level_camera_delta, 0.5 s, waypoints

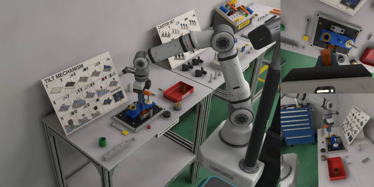R 4 940 1309, -1 100 1, 34 0 94, 17. Camera 1081, 0 57 82, 100 0 0

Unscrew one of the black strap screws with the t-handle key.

R501482501499538500483
